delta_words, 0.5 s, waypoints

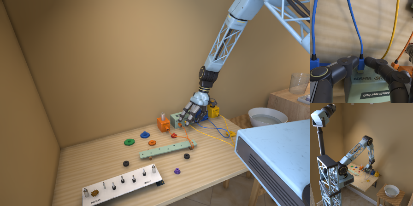R 203 563 905, -25 96 -13, -82 -28 -49, 9, tips 0 -16 175, 30 94 176, 0 16 177, -30 95 177. Camera 610, -3 43 90, 100 7 0

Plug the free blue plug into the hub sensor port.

R left 12 away 8 tipaway 3 cw 1 tipleft 2 close 9t500524488i500500500m500465481r500500500
